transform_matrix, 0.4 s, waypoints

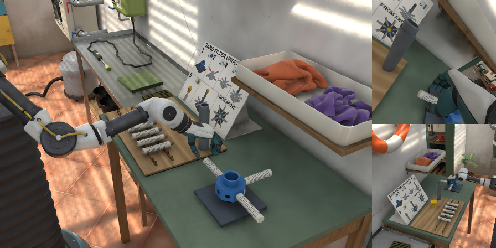R 524 -593 115, 10 -13 -99, 91 -39 15, 36, tips 15 21 124, 21 72 126, 4 73 126, -12 73 121, -27 75 110. Base. Camera -170 -1293 832, 56 64 -53, 75 -66 -1
matrix: 0.404 0.909 0.101 0.524 0.911 -0.391 -0.131 -0.593 -0.079 0.145 -0.986 0.115; gripper: 0.036; thumb: 0.015 0.021 0.124; index: 0.021 0.072 0.126; middle: 0.004 0.073 0.126; ring: -0.012 0.073 0.121; little: -0.027 0.075 0.110
base: 0.000 0.000 0.000

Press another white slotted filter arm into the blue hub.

matrix: 0.776 0.629 0.048 0.517 0.629 -0.764 -0.146 -0.490 -0.055 0.143 -0.988 0.125; thumb: 0.016 0.021 0.124; index: 0.022 0.072 0.126; middle: 0.005 0.073 0.126
base: 0.000 0.000 -0.001
